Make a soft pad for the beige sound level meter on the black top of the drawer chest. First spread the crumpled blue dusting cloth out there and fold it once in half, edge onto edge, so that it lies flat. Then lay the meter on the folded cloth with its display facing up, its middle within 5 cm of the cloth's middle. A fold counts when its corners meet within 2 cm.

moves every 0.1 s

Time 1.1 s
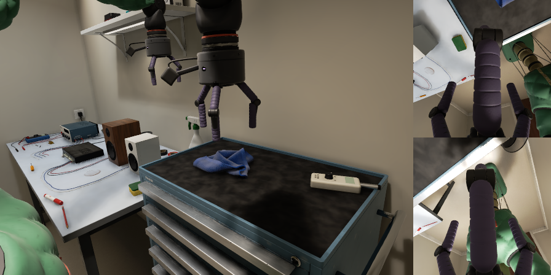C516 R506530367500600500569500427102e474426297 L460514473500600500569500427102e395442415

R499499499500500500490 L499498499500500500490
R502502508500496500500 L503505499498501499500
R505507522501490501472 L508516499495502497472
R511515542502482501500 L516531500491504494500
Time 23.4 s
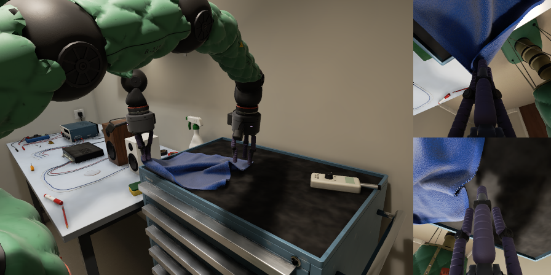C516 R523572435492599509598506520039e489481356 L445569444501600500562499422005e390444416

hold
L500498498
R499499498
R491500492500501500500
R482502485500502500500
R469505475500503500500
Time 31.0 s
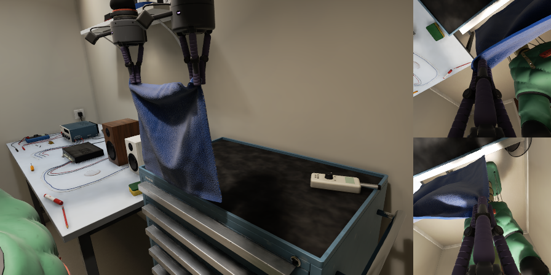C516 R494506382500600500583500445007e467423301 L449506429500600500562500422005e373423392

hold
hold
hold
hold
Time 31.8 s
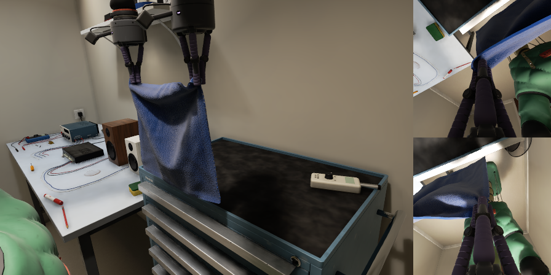C516 R494506382500600500583500445007e467423301 L449506429500600500562500422005e373423392

hold
hold
hold
hold
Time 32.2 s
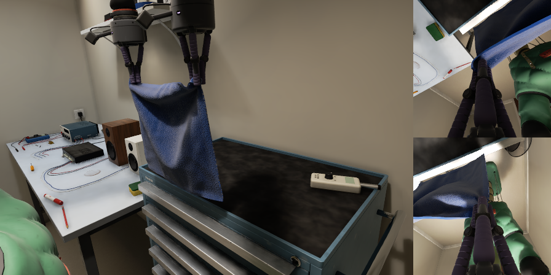C516 R494506382500600500583500445007e467423301 L449506429500600500562500422005e373423392

hold
hold
hold
hold
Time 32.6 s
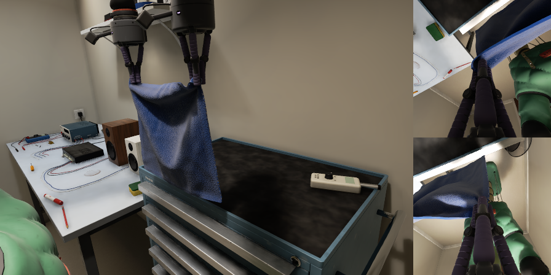C516 R494506382500600500583500445007e467423301 L449506429500600500562500422005e373423392

hold
R504511504501500499500 L505511504501500498500
R510524510503500497500 L511524509503500497500
R518541517505500496500 L518542517505500495500
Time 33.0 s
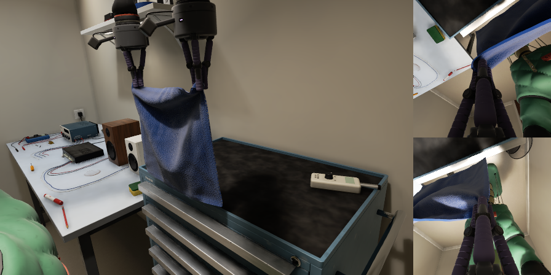C516 R496510384501600502583500445007e468424303 L451511431502600502562500422005e374424393

R524551523506500495500 L524553523506499494500
R528557526507501494500 L528559527507500493500
R530559528507501494500 L530560528507500492500
R531558529508500493500 L532559530508500492500
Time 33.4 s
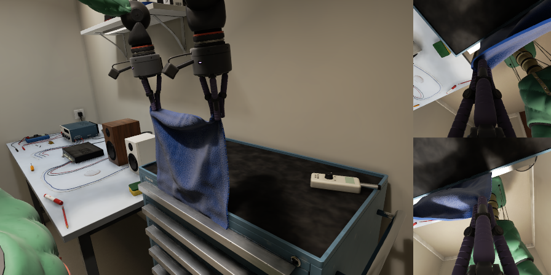C516 R505529393507599508583499444007e473429311 L460530440509599508562501422005e383429400

R532557530508500493500 L533557532508500492500e536525529
R534555531508500493500e527529536 L535556533508500492500
R535554533508500493500 L537554535508500492500
R537552535508500493500 L539552537508500492500
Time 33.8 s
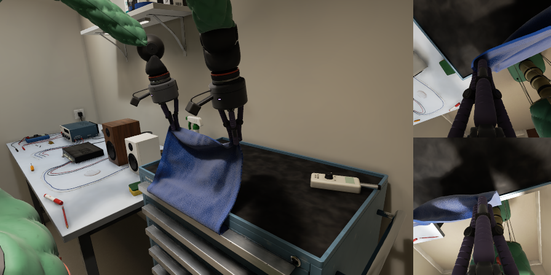C516 R516547403513598516583498445007e481438322 L472548451517597516562502422005e394437409

R538551536508500493500 L541549539508500491500
R540547537509500493500 L542546540508500491500
R541546538508500493500 L544543541508500491500
R543543540508500493500 L546541543508500492500
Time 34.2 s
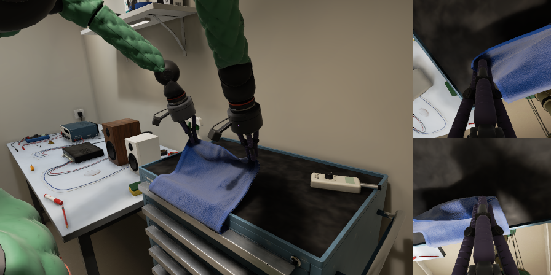C516 R529563415520595524583497444007e489451333 L485563464525594523562503422005e406451417

R544541541508500493500 L547538544508500492500
R546538543509500493500 L548536545509500492500
R547535543509500493500 L548533546509499492500
R548531545509500493500 L550529547509500492500
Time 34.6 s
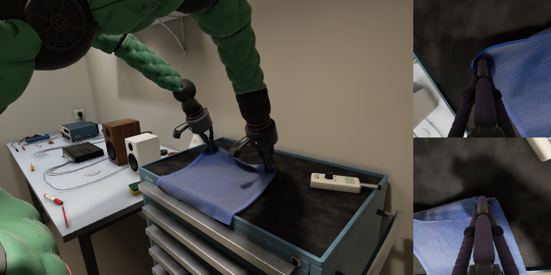C516 R543576429526591532583496444007e494469343 L501576478532590531563504422005e417468422

R547527544508500493500 L549525547508500492500
R541520538507500494500 L542519540507500493500
R531513529 L531512531505500494500
R518504517504500497500 L518505518
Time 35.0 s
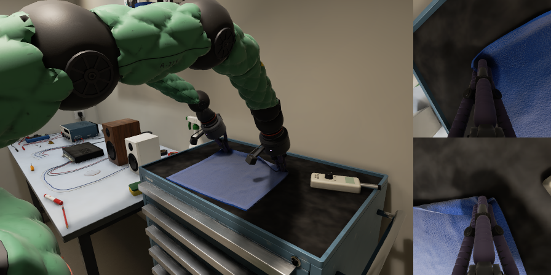C516 R556583441530588537583495444007e497487351 L514583491538585536563505422005e426487424

R508499507 L508499508
hold
R500498499
hold
